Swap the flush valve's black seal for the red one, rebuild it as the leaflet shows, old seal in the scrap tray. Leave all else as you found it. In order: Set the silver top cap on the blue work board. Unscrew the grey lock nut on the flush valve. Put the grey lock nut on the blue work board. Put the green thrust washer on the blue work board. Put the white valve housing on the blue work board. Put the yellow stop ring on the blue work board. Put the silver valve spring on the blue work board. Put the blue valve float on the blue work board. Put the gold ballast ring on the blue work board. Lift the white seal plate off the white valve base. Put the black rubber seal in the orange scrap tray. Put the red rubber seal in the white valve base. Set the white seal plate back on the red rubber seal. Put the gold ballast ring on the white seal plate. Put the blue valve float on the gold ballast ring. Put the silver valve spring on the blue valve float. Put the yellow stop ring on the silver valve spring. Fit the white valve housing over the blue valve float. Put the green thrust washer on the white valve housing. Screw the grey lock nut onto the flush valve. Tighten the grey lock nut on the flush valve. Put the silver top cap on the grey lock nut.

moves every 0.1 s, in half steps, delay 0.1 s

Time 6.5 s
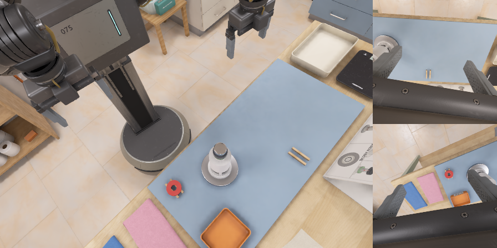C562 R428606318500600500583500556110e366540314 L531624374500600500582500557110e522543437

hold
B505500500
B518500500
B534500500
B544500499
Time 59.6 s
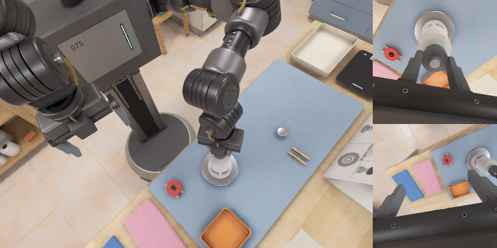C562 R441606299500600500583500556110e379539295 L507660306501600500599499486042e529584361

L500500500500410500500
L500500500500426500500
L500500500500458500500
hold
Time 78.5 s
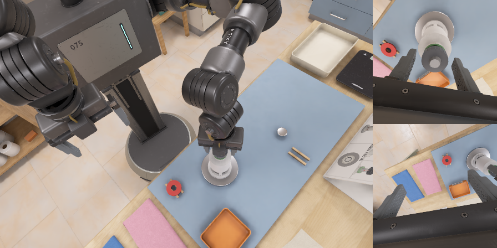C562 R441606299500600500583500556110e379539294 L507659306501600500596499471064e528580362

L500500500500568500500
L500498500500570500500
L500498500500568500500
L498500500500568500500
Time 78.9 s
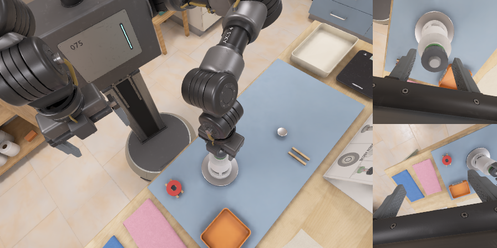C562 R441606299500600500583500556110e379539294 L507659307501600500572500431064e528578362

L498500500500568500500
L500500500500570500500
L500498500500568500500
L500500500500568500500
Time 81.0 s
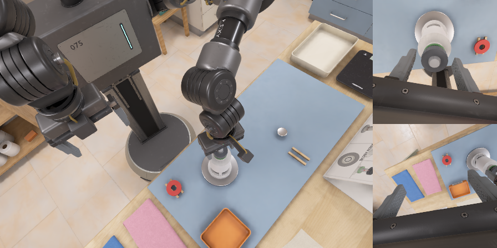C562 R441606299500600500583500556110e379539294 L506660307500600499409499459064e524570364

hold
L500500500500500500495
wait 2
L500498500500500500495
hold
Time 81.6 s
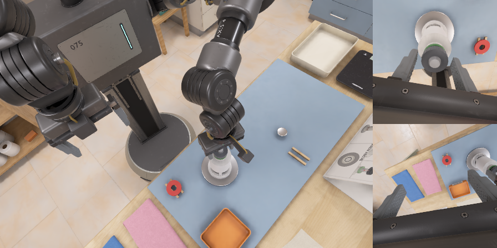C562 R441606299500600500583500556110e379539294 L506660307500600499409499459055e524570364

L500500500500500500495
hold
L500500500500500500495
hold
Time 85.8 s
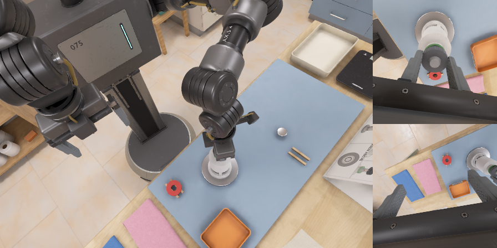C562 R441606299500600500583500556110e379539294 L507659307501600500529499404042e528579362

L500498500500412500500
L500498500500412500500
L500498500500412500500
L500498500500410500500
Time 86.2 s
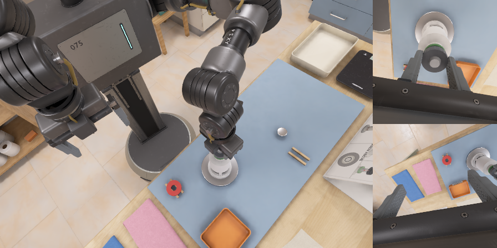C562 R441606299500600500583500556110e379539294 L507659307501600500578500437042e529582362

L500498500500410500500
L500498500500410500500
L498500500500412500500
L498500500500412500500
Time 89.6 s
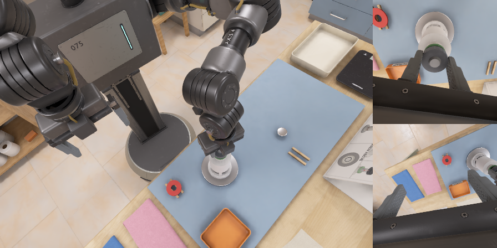C562 R441606299500600500583500556110e379539295 L507659307500600501591500541042e529582362

hold
hold
hold
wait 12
L500500500500512500500
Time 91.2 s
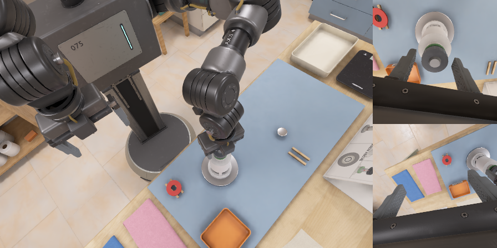C562 R441606299500600500583500556110e379539295 L507659307500600501591500541064e529582362

L500500500500536500500
L500500500500558500500
L500498500500568500500
L500498500500570500500
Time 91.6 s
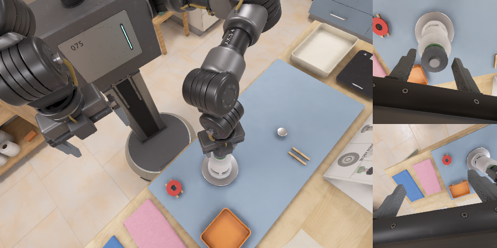C562 R441606299500600500583500556110e379539295 L507659307500600501599500516064e528581362

L500500500500568500500
L500500500500568500500
L498500500500568500500
L500500500500568500500
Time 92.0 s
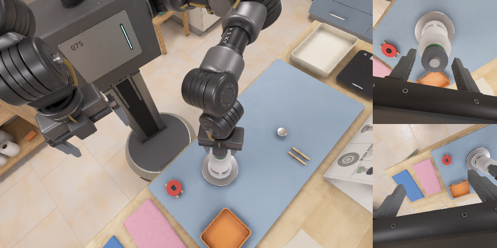C562 R441606299500600500583500556110e379539295 L507659306500600501595500470064e528579362

L500500500500568500500
L500498500500568500500
L500498500500570500500
L500500500500570500500
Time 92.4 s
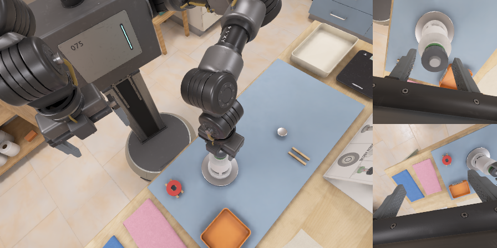C562 R441606299500600500583500556110e379539295 L507659307501600500572500430064e527577362

L498500500500568500500
L500500502500568500500
L500500500500568500500
L500500500500568500500
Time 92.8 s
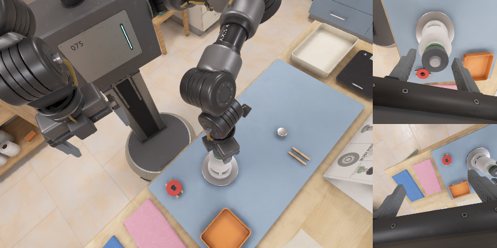C562 R441606299500600500583500556110e379539295 L506659307501600500533500405064e526575363

L500500500500568500500
L500498500500570500500
L500500500500570500500
L500500500500568500500
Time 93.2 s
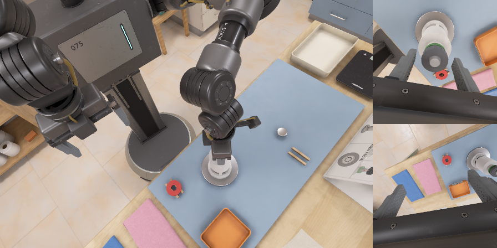C562 R441606299500600500583500556110e379539295 L506659307501600500487500401064e525573363

L500500500500568500500
L500498500500568500500
L500498500500568500500
L500500500500568500500
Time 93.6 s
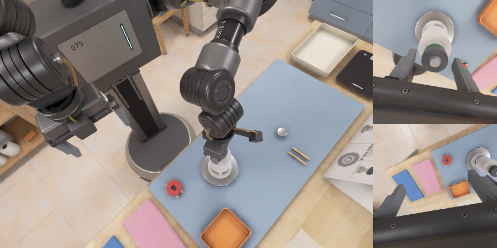C562 R441606299500600500583500556110e379539295 L506659307501600500444500417064e524571363

L500500500498568500500
L500500500500568500500
L500500500500556500500
L498500500500532502500
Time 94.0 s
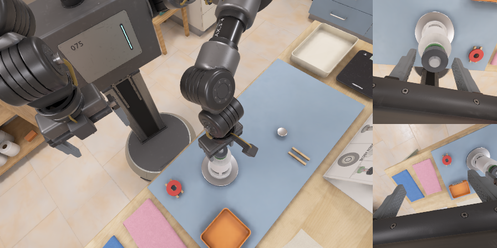C562 R441606299500600500583500556110e379539295 L507659307501600499413500451064e523569364

hold
L500498502500502500500
hold
hold
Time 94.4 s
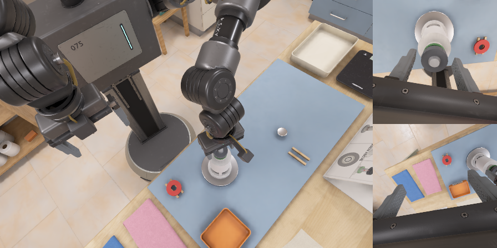C562 R441606299500600500583500556110e379539295 L506659307500600499409500459064e523568364

L500500500
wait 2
L500500500500500500495
hold
L500500500500500500495
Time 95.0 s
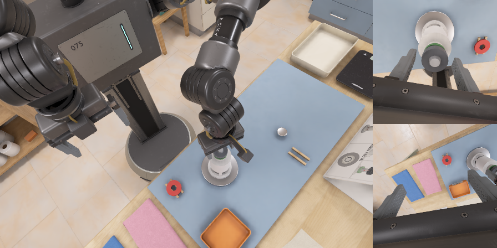C562 R441606299500600500583500556110e379539295 L506659307500600499409500459059e523568364

hold
L500500500500500500495
hold
L500500500500500500495
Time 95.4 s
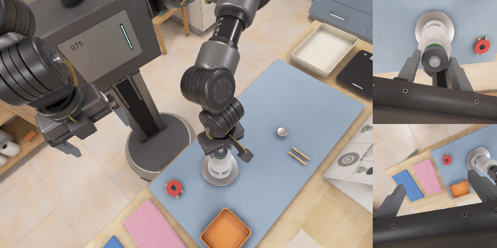C562 R441606299500600500583500556110e379539295 L506659307500600499409500459049e523569364

hold
L500500500500500500495
hold
L500500500500500500495
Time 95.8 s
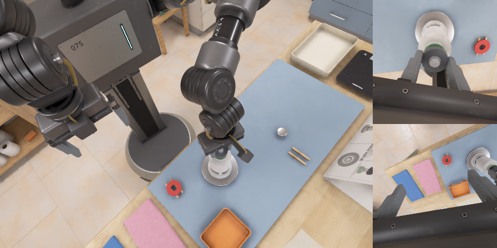C562 R441606299500600500583500556110e379539295 L506659307500600499409500459042e523569364

hold
L500500500500500500495
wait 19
L500500500500484500500
L500498500500454500500
L500498500500428500500
L500498502500416500500
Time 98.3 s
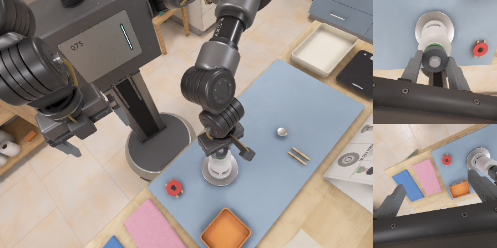C562 R441606299500600500583500556110e379539295 L506659307500600499418500443042e524570364

L500498502500414500500
L500498502500414500500
L500498500500412500500
L500498500500414500500
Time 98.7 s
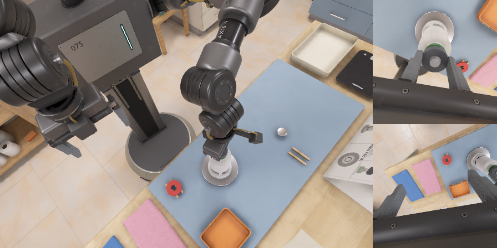C562 R441606298500600500583500556110e379539295 L506659307500600499463500407042e526574363

L500498500500414500500
L500498502500414500500
L500498502500414500500
L500498502500414500500
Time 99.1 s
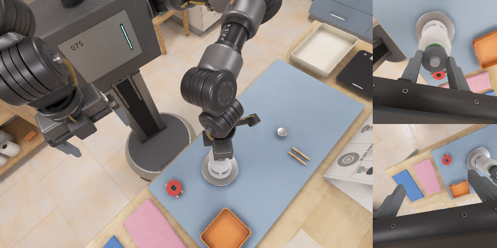C562 R441606299500600500583500556110e379539295 L507659307501600500520500402042e528578363

L500498502500430500500
L500498500500460500500
L500500500500486500500
hold
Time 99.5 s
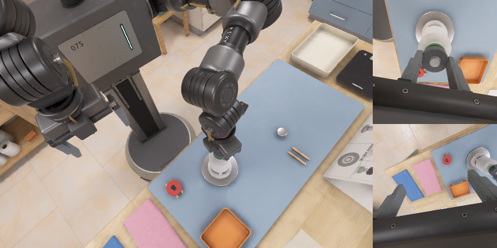C562 R441606299500600500583500556110e379539295 L507659306501600500556500417042e528580362

hold
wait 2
L500498500
Le496490502
hold
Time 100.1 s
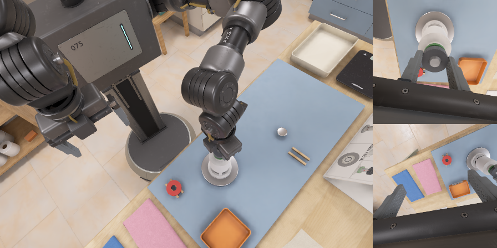C562 R441606299500600500583500556110e379539295 L507659306501600500556500417042e528579362

L500500500e502504500
hold
hold
hold
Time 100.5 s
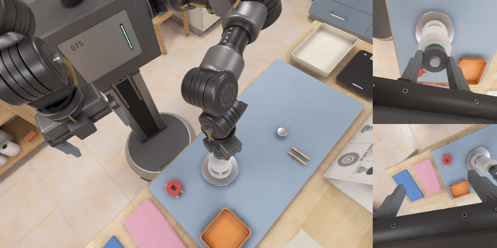C562 R441606299500600500583500556110e379539295 L507659306501600500556500417042e528580362

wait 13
L500500500500500500522
hold
hold
hold
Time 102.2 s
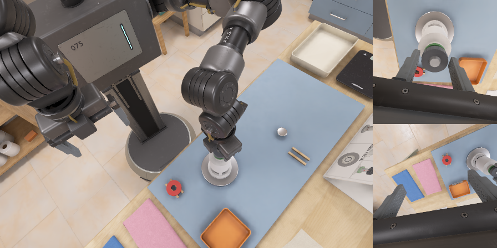C562 R441606299500600500583500556110e379539295 L507659306501600500556500417064e528580362

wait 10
L500500500500500500495
hold
hold
hold
hold
hold
L500498500500500500495
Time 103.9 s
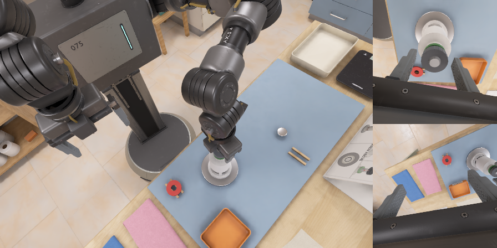C562 R441606299500600500583500556110e379539295 L507659306501600500556500417059e528580362

hold
L500500500500500500495
hold
L500500502500500500495
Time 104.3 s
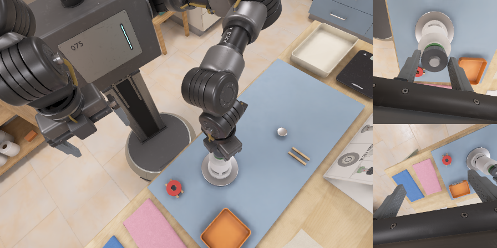C562 R441606299500600500583500556110e379539295 L507659306501600500556500417049e528580362

hold
L500498500500500500495
hold
hold
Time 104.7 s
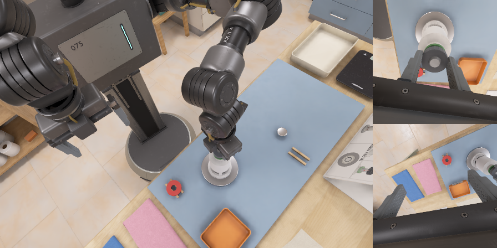C562 R441606299500600500583500556110e379539295 L507659307501600500556500417042e528580362

L500500500500500500495
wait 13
L500500500500496500500
L500500500500484500500
L500500500500472500500
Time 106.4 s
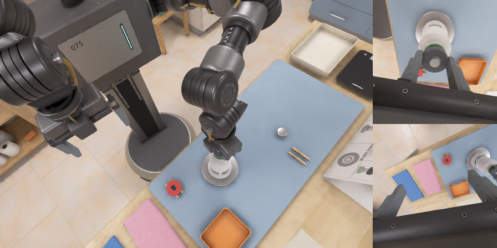C562 R441606299500600500583500556110e379539295 L507659307501600500559500419042e528580362

L500500500500466500500
L500500500500466500500
L500500500500466500500
L500500500500466500500
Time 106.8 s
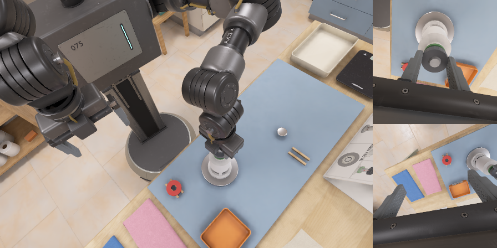C562 R441606299500600500583500556110e379539295 L507659307501600500576500435042e529581362

L500500500500464500500
L500500500500464500500
L500500500500466500500
L500500500498466500500
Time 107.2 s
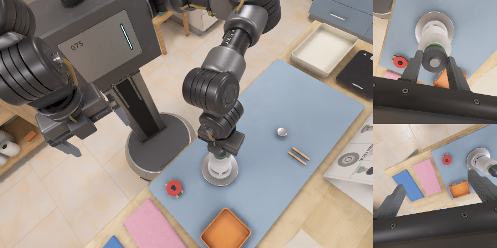C562 R441606299500600500583500556110e379539295 L507659307500600501589500455042e529583362

L500500500498466500500
L500500498500466500500
L500500498500466500500
L500500498500466500500
